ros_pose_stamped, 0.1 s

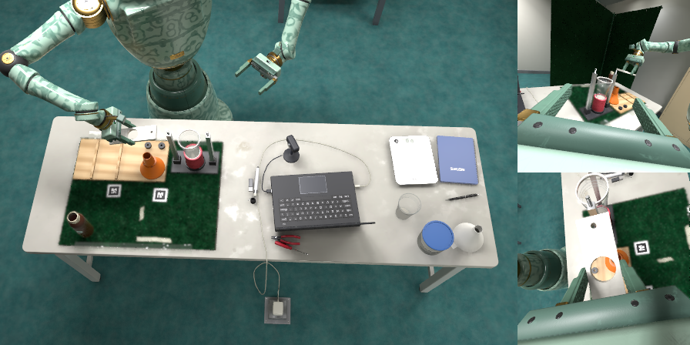R 419 -285 243, 16 48 -87, 92 -39 -5, 55. L 409 196 256, 37 -93 2, -93 -37 0, 110. Base. Camera 1413 -251 1801, -38 18 -91, 44 90 0
right_pose: {position: {x: 0.4191, y: -0.2849, z: 0.2431}, orientation: {x: -0.809, y: -0.527, z: -0.203, w: 0.162}}
right_gripper: {position: 0.0551}
left_pose: {position: {x: 0.4087, y: 0.1958, z: 0.2555}, orientation: {x: 0.580, y: -0.390, z: 0.591, w: 0.402}}
left_gripper: {position: 0.1100}
base: {forward: 0.0000, left: 0.0000, turn_left: 0.000}

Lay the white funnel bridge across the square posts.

right_pose: {position: {x: 0.4311, y: -0.2421, z: 0.2676}, orientation: {x: -0.806, y: -0.532, z: -0.207, w: 0.158}}
right_gripper: {position: 0.0451}
left_pose: {position: {x: 0.4088, y: 0.1959, z: 0.2553}, orientation: {x: 0.580, y: -0.390, z: 0.591, w: 0.402}}
base: {forward: 0.0000, left: 0.0001, turn_left: 0.000}
